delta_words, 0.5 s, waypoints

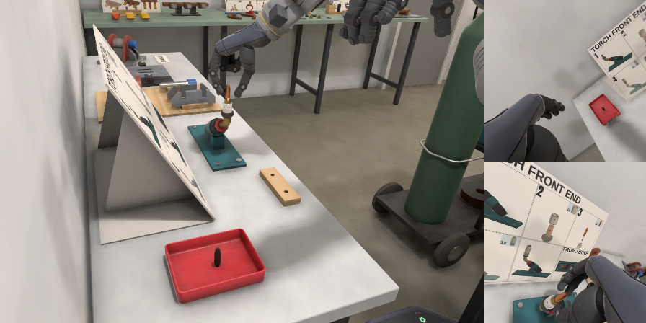R -14 247 721, -8 100 3, -96 -9 25, 20, tips 15 29 124, 24 64 125, 6 64 125, -10 40 66, -21 39 59. L 168 62 403, 0 100 0, 94 0 33, 96, tips 15 12 123, 21 -106 124, 4 -106 125, -13 -107 122, -28 -104 102. Base. Camera 421, 2 50 87, 100 -5 0

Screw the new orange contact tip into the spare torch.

R away 1 ccw 33 close 1t500500500i500501500m500500500r500500500l500500500 L right 0
